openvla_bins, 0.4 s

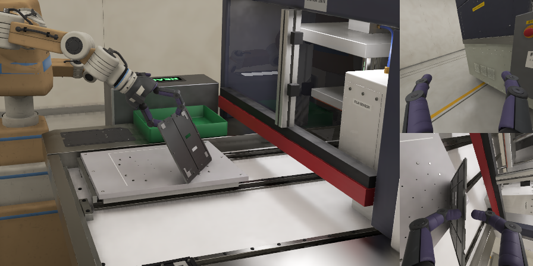R -57 -37 1448, 78 56 29, 62 -64 -45, 16, tips 0 -17 130, 0 16 131. L -253 -230 2469, 96 16 -22, -27 42 -87, 126, tips 0 75 146, 0 -74 147. Camera 1340, 1 -95 -30

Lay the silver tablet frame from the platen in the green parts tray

118 140 136 142 118 159 21 128 126 128 128 123 128 128 128 128 128 128 128 255 128 128 128 128 128 128
